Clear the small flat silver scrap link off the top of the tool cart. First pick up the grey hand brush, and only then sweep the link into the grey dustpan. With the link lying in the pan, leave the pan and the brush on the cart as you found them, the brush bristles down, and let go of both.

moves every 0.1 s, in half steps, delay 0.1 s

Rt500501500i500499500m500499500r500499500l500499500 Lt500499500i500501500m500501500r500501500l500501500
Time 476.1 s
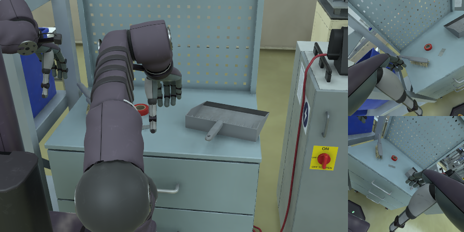C529 R490619465500600500514500599114t515476637i521609641m504609641r487610636l472611618e480587351 L414619513500600500486500401114t515524637i521391641m504391640r487390636l472389618e343563421

R508504511498508502500t500511502i500488500m500488500r500488500l501490503 L506504497499506496500t500489502i500512500m500512500r500512500l501510503
R522508527496518503500 L513510492501518492500
R540516549491534505500t500517502i500489500m500488500r500488500l500485501 L526518486502532484500t500483501i500512500m500512500r500512500l500515501
R555522571489548508500t500514500i500488500m500488500r500488500l500488500 L536526481503546477500t500486500i500512500m500512500r500512500l500512500
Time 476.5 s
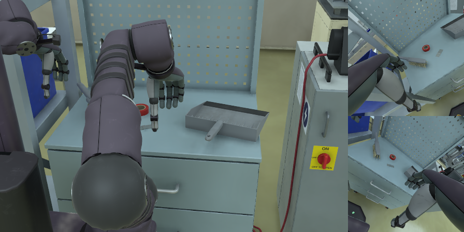C529 R493620469498600498522502597094t515488640i521597641m504597641r487598636l473599621e477582355 L416621512504600500478501402094t515512640i521403641m504403640r487402636l473401621e342564420

R565528583487558508500t500512500i500488500m500488500r500488500l500490499 L547532477504554473500t500488500i500512500m500512500r500512500l500510499
R570532591487564506500t500510500i500488500m500488500r500488500l500489500 L553538478506560473500t500495500i500512500m500512500r500512500
R570534593486566504500t500507500i500488500m500488500r500488500l500490500 L560542485510562472500t500496500i500505500m500505500r500505500l500505500
R568534591488568502500t500504500i500495500m500495500r500495500l500495500 L564546493512564472500t500499500i500501500m500500499r500504500l500505500
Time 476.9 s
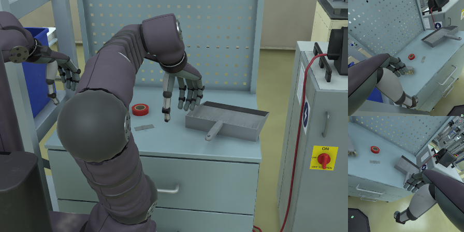C529 R503625482492599491554512583064t515503640i521582641m504582641r488582636l473583621e472566375 L425626509518598499448509415069t515500639i521417641m504417641r488416636l473412620e337566420

R563534586492564499500i500495500m500495500r500495500l500497500 L566546507515560476500t500490500i500504499m500501499l500504500
R555530575493558497500t500501500 L563546519515554482500t500499500i500501500m500501500
R548526566495554495500t500502500 L561544529516548487500t500491500i500506499m500504500
R543524558495550495500t499500500 L557544546515540494500t500501500i500501500m500500501
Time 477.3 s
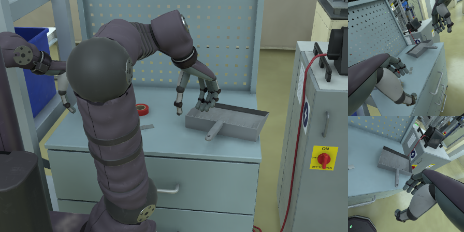C529 R512630495489599489579515559057t515505640i521577641m504577641r488578636l473581621e473558396 L436634511530596500426523437062t515495640i521419640m504417640r488418636l473415620e338565432

R541524557497550494500t500507500i500495499m500497499 L551542561514534500500t500503500i500499500m500501500
R541526559497552492500t500502500i500498500m500499500 L544540578513528506500t500505500
R543530560497556492500t500501500i500501500 L537536598512520514500m500501500e671458560
R544532562497560490500 L527530613511512521500e676470557
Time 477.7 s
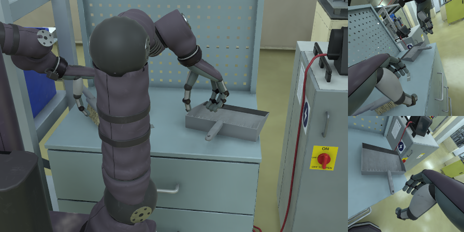C529 R519635505490599489594513532052t515508640i521575641m504576640r488578636l473581621e482555412 L444641523527596501415524453064t515497640i521418640m504418640r488418636l473415620e357559445

R541528557501556490500m500501500 L516526611507504523500
R536522549503552490500 L504522598505500523500
R530518542505546491500 L497516587505496521500
R531522544506550489500e661580579 L489514593504492526500
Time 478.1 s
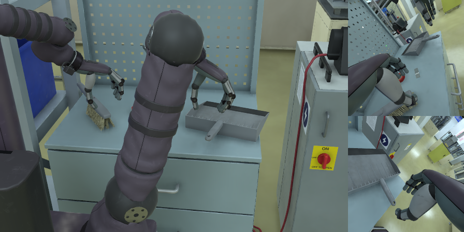C529 R526639514492599492600508502055t515507640i521577641m504577641r488578636l473581621e508561425 L445645540514599505412514455064t515497640i521418640m504419640r488418636l473415620e379557454

R532528552506558487500 L485514601504488528500
R530544554508560487500 L484514595504488528500
R526556551508558487500 L485510575503490522500
R517560534506542489500e525542573 L488506544504494514500
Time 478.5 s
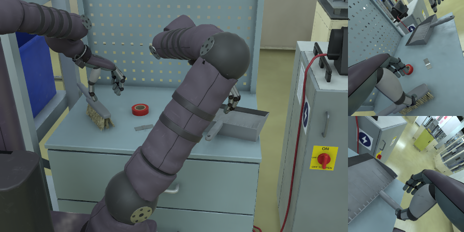C529 R532646524497600498595502470055t515507640i521577641m504577641r488578636l473581621e527575440 L442648556498600506414502450064t515497640i521418640m504419640r488418636l473415620e394561461

R507556517503524493500 L493500519
R501538504
hold
L500498498500500500500
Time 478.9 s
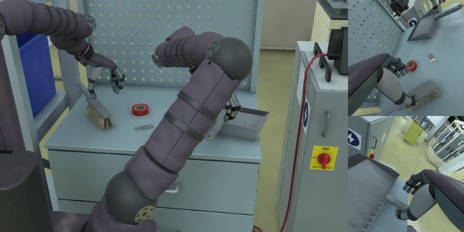C529 R533653526500600500592500460055t515507640i521577641m504577641r488578636l473581621e528578446 L441648559496600508414500448064t515497640i521418640m504419640r488418636l473415620e396562462

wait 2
R498498498
hold
L495498497
R497496496 L495496497
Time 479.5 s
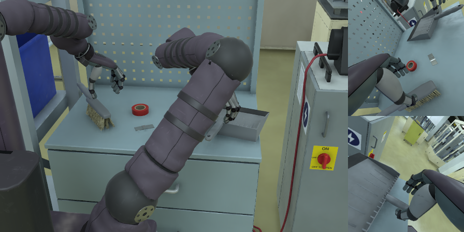C529 R533653526500600500592500460055t515507640i521577641m504577641r488578636l473581621e528578446 L441648559495600507414500448064t515497640i521418640m504419640r488418636l473415620e396562463

hold
hold
hold
hold
R496512499t500505500i500495500m500495500r500495500l500495500 L483506509t500495500i500505500m500505500r500505500l500506500
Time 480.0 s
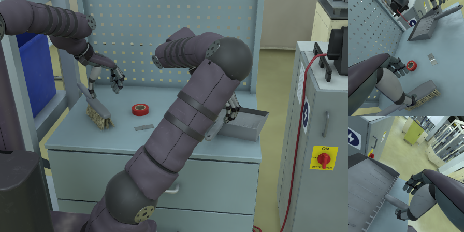C529 R533653526500600500592500460055t515507640i521577641m504577641r488578636l473581621e528577446 L441648559495600507414500448064t515497640i521418640m504419640r488418636l473415620e396562462

R494526499 L466514519
R493542497i500495500m500495500r500495500l500495500 L446526534m500505500r500505500l500505500e493512533
R494548499i500496500m500496500r500496500l500496500 L441536539i500504500m500503500r500503500l500502500
R493546497 L450548534t500499500
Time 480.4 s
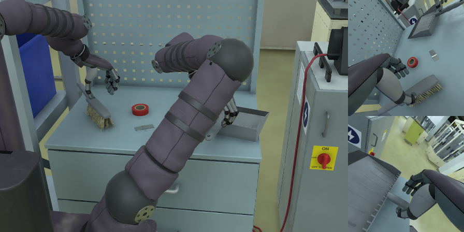C529 R532659526500600500592500460044t515512640i521571641m504571640r488572636l473575621e529579447 L435651564495600507414500449053t515492640i521424640m504424640r488423636l473422620e395563467

R493538497t500496500i500499500m499500500 L465556521t500498500
R495524497t500506499i500496499m500498499 L481556509t500495500i500503500m500502500r500501500
Rt500503500i500499500m500499500 L492550501t500501500i500499500m499500500
Rt500507499i500496499m501498499 L498532498t500494500i500503500m500502500
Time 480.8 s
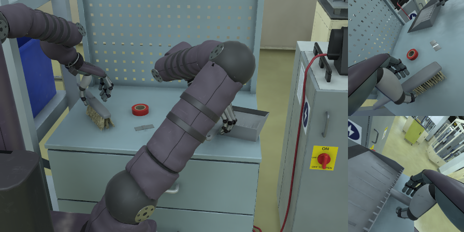C529 R532664526500600500592500460038t515515639i521567640m504569640r488570636l473573621e530581449 L430661567495600507414500449047t515489640i521427640m504426640r488425636l473422620e394565472

Rt500499500i500502500m500501500 Lt500501500i500499500m500499500
Rt500499500
Ri500503501m500501501
hold
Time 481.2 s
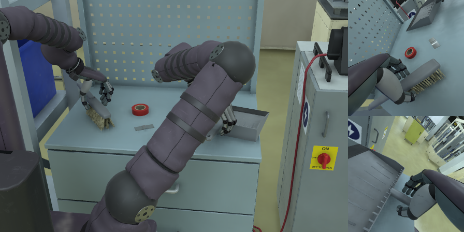C529 R532664526500600500592500460040t515515639i521570641m504570641r488570636l473573621e530581449 L430663566495600507414500448049t515490640i521426640m504425640r488425636l473422620e394566473

hold
Rt500505500i500495500m500495500r500495500l500495500 Lt500489500i500511500m500512500r500512500l500512500
hold
Rt500505500i500495500m500495500r500495500l500495500 Lt500490500i500512500m500512500r500512500l500512500
Rt500504500i500495500m500495500r500495500l500495500 Lt500500499i500499500m500499500r500503500l500504500
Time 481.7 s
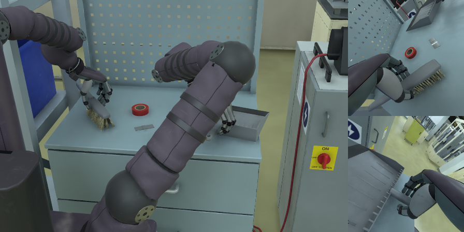C529 R532664526500600500592500460031t515519639i521565641m504565641r488565636l473568621e530581449 L430663566495600507414500448033t515483640i521435641m504435641r487436636l473434620e394566473

Rt500504500i500495500m500495500r500495500l500495500 Lt501486497i499505498m500501499r500502499
Ri500495500m500495500r500495500l500495500 Lt502471492i499511495m500504497r500502499
Rt500504500i500495500m500500499r500495500l500495500 Lt502466490i499517494m500508496r501505498
Rt500504500i500495500m500501500r500495500l500495500
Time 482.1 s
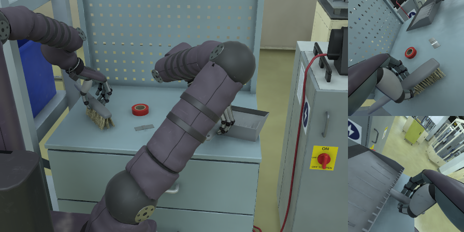C529 R532664526500600500592500460021t515523640i521559641m504560641r488559636l473562621e530581449 L430663566495600507414500449030t516480639i521434640m504435640r487436636l473435620e394566473

Rt500504500i500499500r500495500l500495500 Lt501467490i499521493m501512496l500503500
Rt500506499i500496499m500498500r500498499
Rt501520494i499489495m500494497r500496498l500498500
Rt503532488i499482492m500490496r501495498 Lt501466489
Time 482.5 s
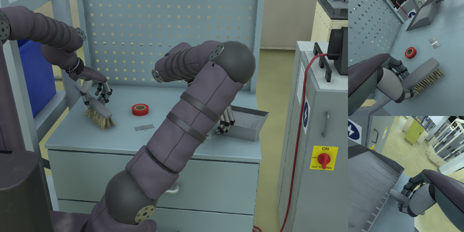C529 R532664526500600500592500460018t515525640i521558641m504559640r487557636l473557621e530581449 L430663566495600507414500448030t516480639i521435640m504436640r488436636l473438620e394566473

Rt503534487i498481492r501495498
Rt503534487i498480491m500491497r501494498l500498500
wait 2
Lt500467490
hold
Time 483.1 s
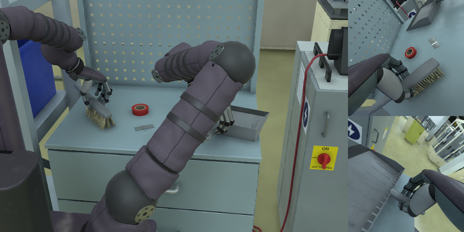C529 R532664526500600500592500460016t515527639i521557641m504558640r487557636l473555621e530581449 L430663566495600507414500448030t516480639i521435640m504436640r488436636l473438620e394566473

R500498498500498500500 L498494498
R507496495500486500500 L498476498t500469491i499519494m500510497
R515494492500472500500 L501456496500502500500
R525492490500460500500e498480456 L522444483500512502500i499518494
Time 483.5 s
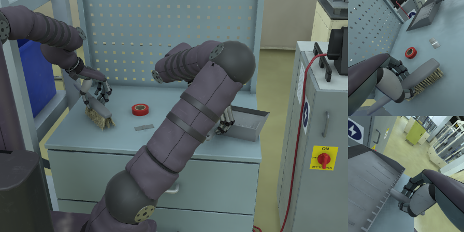C529 R533664525500600500594500466016t516527639i521558641m504557639r487556636l473555621e530579446 L430660567495600507414500449030t516480639i520435641m504436641r488436636l473438620e394565472

R529492490500450500500e496476446 L543446463500528502500t499470491
R533494491500446500500 L561466445500544502500t499472492i500517494m500509497
R535496493500444500500 L571486433500556502500r500504499
R536496497500444500500 L570500427500562500500t499473492
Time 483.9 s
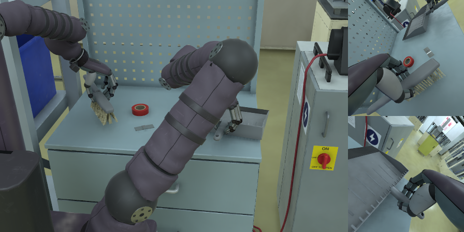C529 R539664524500600499600500495015t519527639i520559641m504556639r488554635l473555621e529575437 L439654559496600508406499467030t516480639i521435641m503436641r488436636l473438620e392564469

R538496498502442500500t498533487i499477490 L566508428500564500500t499473493e503506510
R540496500502442500500 L557518435500558498500i499516495e509510517
R543496502500442500500 L547532447497548496500e513512522
R544496508500444500500 L529540465497530496500
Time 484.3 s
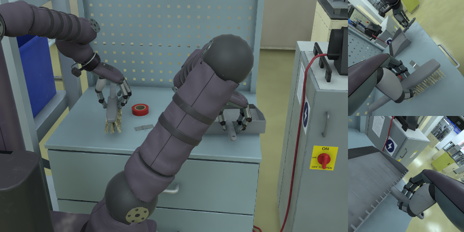C529 R545664524500600499596500527015t518527639i521558641m504556639r488554635l473555621e524570429 L450657549499600509400499501030t515481639i521436641m503436641r487436636l473438620e393565471

R542496512500444500500 L514542482
R542496514502444500500 L501530494
R541496514502444500500t497533487
R537496519502444500500e514510486
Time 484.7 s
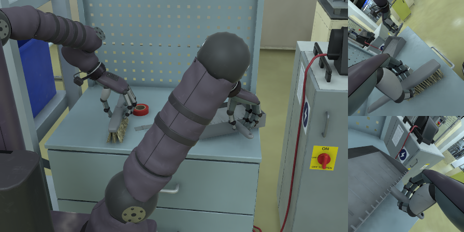C529 R553664527500600499583500556015t518527639i521558641m504556639r488554635l473555621e523568426 L452663547500600509400500507030t515481639i521436641m503436641r487436636l473438620e394566474

R535496521500442500500e527518488
R532498526500442500500e537526491
R528496528500442500500t496533487e542530494 L498500498t500471492i499516494
R520496529502444500500e550536497
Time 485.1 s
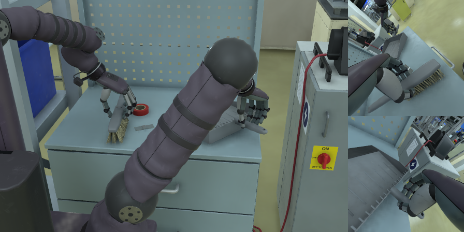C529 R559664531501600499560501580015t518527639i521558641m504556639r488554635l473555621e528572424 L452663547500600508400500507030t515481639i521436641m503436641r487436636l473438620e394566474

R515496532502444500500
R509498533500444500500
R503498534500442498500
R495498537500442498500
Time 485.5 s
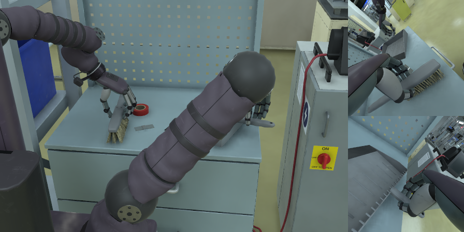C529 R561664537501600499532501595015t517527639i521558641m504556639r488554635l473555621e537580424 L452663547500600508400500507030t515481639i521436641m503436641r487436636l473438620e394566474

R487496536502442500500t496533487i498478490m501493497e572584508
R473496538500444500500e567586514
R461496536500448500500
R451498525500462500500 Lt501470491m501509496r501505498
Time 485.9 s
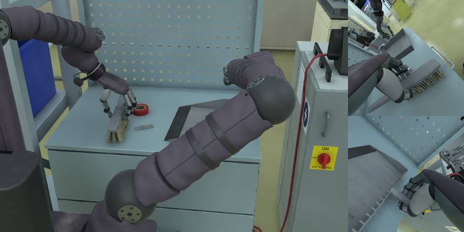C529 R558664543501600500500500600016t516527639i520558641m504557640r488555636l473555621e548593426 L452663547500600508400500507030t515481639i521436641m503436641r487436636l473438620e394566474

R449498513
R462498502
R478498499500498498500
R492498497 Lt501469491i499517494
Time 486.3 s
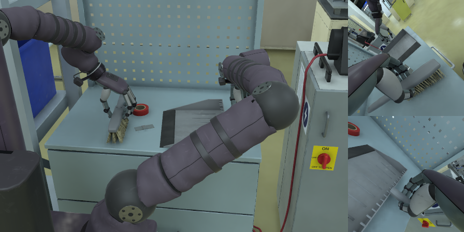C529 R551664545502600500491500600016t515527639i520558641m504557640r487555636l473555621e549594427 L452663547500600508400500507030t515481639i521436641m504436640r488436636l473438620e394566474

hold
hold
R498496498 L621498498
L742498497e652560516
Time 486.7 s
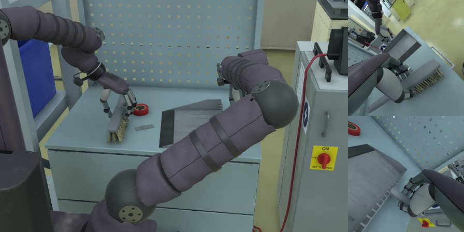C529 R551664545502600500491500600016t515527639i520558641m504557640r487555636l473555621e548594427 L454663547500600508400500506030t515481639i522436641m504436640r488436636l473438620e396567474

L822494493500500500500e701592517
L810488489e693608508
Rt496533487 L718488486
L622492488
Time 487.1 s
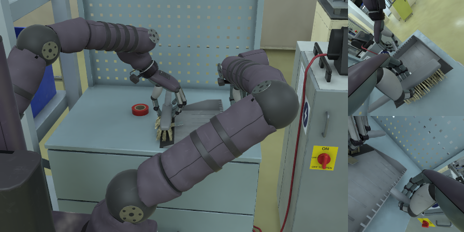C529 R552664545502600500491500600016t515527639i520558641m504557640r487556636l473555621e548594427 L503661546499600508400498507030t515481639i522436641m504436640r488436636l473438620e426582476

L540468494
L494424499
L484416498
L486436498
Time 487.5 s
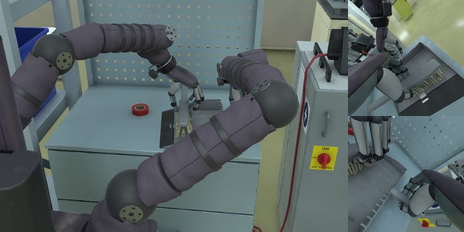C529 R551664545502600500491500600016t515527639i520558641m504557640r487556636l473555621e548593427 L507653546500600508400499506030t515481639i522436641m504436640r488436636l473438620e427582475

hold
hold
hold
L498496498
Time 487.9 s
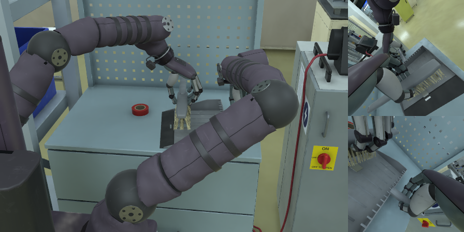C529 R551664545502600500491500600016t515527639i520558641m504557640r487556636l473555621e548593427 L506650546500600508400500507030t515481639i522436641m504436640r488436636l473438620e426581475

L490498499
L468504501502498500500
L438514503
L408524503t501470491m500508497
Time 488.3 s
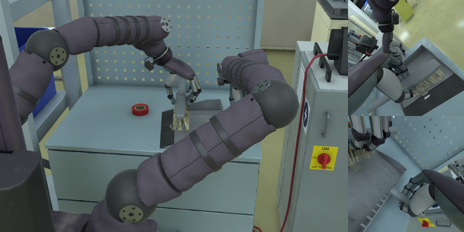C529 R551664545502600500491500600016t515527639i520558641m504557640r487556636l473555621e548593427 L502651546500600509400500506030t515481639i522436641m504436640r488436636l473438620e424579475

L393534502500498500500e445464496
L401542498
L425546497
L461542498
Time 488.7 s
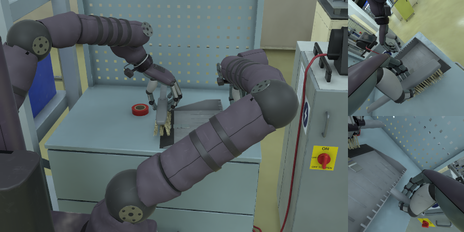C529 R551664545502600500491500600016t515527639i520558641m504557640r487556636l473555621e548593427 L487658547500600509400500505030t515481639i522436641m504436640r488436636l473438620e415574474

L498532498
L538516498
L572502495
L596496496
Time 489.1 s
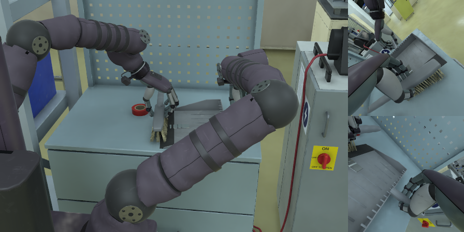C529 R551664545502600500491500600016t515527639i520558641m504557640r487556636l473555621e548594427 L490662547500600509400500505030t515481639i522436641m504436640r488436636l473438620e418576476

L606496495
L609500496e574560507
L600500495e570560506
L574496497e553548504
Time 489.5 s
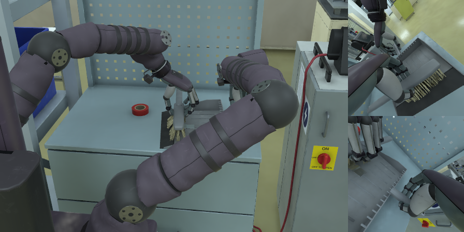C529 R551664545502600500491500600016t515527639i520558641m504557640r487556636l473555621e548594427 L508662546499600508400499505030t515481639i522436641m504436640r488436636l473438620e429585476

L542480498
L506448499
L486426498
L480432499
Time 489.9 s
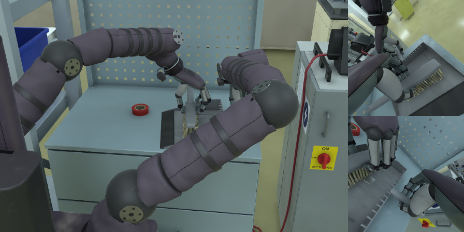C529 R551664545502600500491500600016t514527639i520558641m504557640r487556636l473555621e548593427 L513656547500600509400499505030t515481639i522436641m504436640r488436636l473438620e431586476

hold
hold
hold
L498496498t502469491i498517493
hold
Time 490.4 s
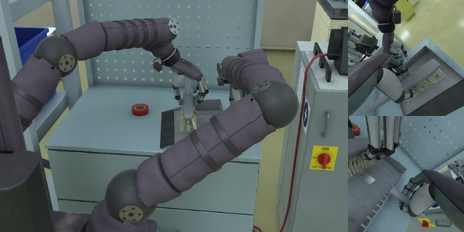C529 R551664545502600500491500600016t514527639i520558641m504557640r487556636l473555621e548593427 L511652547500600509400500505030t515481639i522436641m504436640r488436636l473438620e430585475

R514496496500506500500 L482496501500498498500
R534494495500516500500 L460496504500492500500
R548494485500530500500t498532487m500491496 L426496509500486500500t502468490i499519493m501509497
R545494475500544500500e472460488 L399496511500480500500
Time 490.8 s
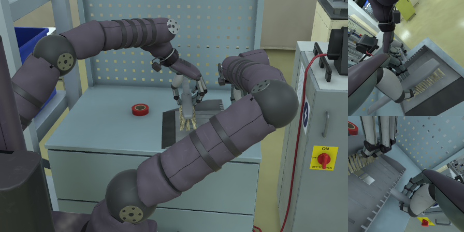C529 R555664545502600500496500600016t513527639i520558641m504558640r487557636l473555621e547592427 L508652547500600509400500503030t516481639i520436640m504436640r488437636l473438620e427581475

R535496463500552500500i500480491 L379496514500476500500
R520496459500558500500 L369496515500474500500e435446473
R510496458500558500500t502534487i499482492 L367498516500474500500e438452475
R502496457500560500500l499498499 L365498518500474500500e438458477
